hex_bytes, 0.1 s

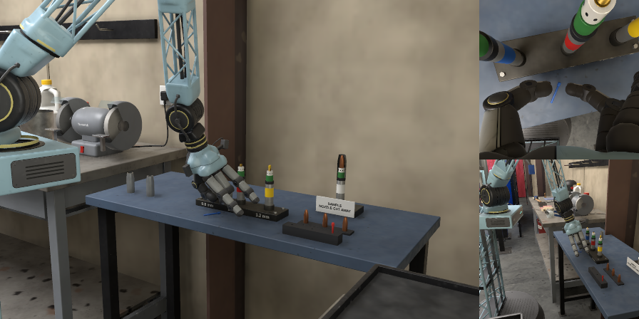R -57 411 1385, 31 93 22, 67 -5 -74, 21, tips 0 -24 158, 30 125 157, 0 21 160, -30 123 159. Camera 449, 0 20 98, 100 0 0

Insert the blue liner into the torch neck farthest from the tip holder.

7FB7FE805800800800DCF800800800800800800800800800800800800
